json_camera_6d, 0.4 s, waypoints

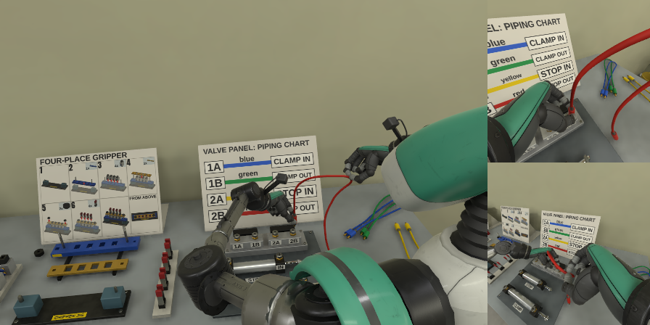R 277 44 1013, -60 77 22, -23 -43 87, 0, tips 17 36 107, 19 52 108, 7 44 66, -10 42 59, -22 41 53. L 150 170 1162, 62 73 29, -12 45 -88, 2, tips 15 -35 124, 16 -59 125, 7 -45 63, -10 -42 56, -22 -42 51. Base. Camera 1673, -6 -89 -45
{"right": {"position": [0.277, 0.044, 1.013], "rotation": [-0.765, -0.471, -0.439, -0.234, -0.433, 0.871], "gripper": 0.000, "thumb": [0.017, 0.036, 0.107], "index": [0.019, 0.052, 0.108], "middle": [0.007, 0.044, 0.066], "ring": [-0.010, 0.042, 0.059], "little": [-0.022, 0.041, 0.053]}, "left": {"position": [0.150, 0.170, 1.162], "rotation": [0.775, -0.515, -0.368, -0.119, 0.453, -0.883], "gripper": 0.002, "thumb": [0.015, -0.035, 0.124], "index": [0.016, -0.059, 0.125], "middle": [0.007, -0.045, 0.063], "ring": [-0.010, -0.042, 0.056], "little": [-0.022, -0.042, 0.051]}, "base": [0.000, 0.000, 0.000]}

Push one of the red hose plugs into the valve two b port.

{"right": {"position": [0.277, 0.044, 1.014], "rotation": [-0.764, -0.472, -0.440, -0.234, -0.433, 0.871], "gripper": 0.000, "thumb": [0.018, 0.041, 0.104], "index": [0.020, 0.048, 0.106], "middle": [0.007, 0.044, 0.065], "ring": [-0.010, 0.042, 0.058], "little": [-0.021, 0.041, 0.053]}, "left": {"position": [0.149, 0.175, 1.179], "rotation": [0.788, -0.507, -0.349, -0.101, 0.453, -0.886], "gripper": 0.000, "thumb": [0.017, -0.051, 0.118], "index": [0.018, -0.043, 0.119], "middle": [0.007, -0.045, 0.064], "ring": [-0.010, -0.041, 0.056], "little": [-0.021, -0.041, 0.052]}, "base": [0.000, 0.000, 0.000]}
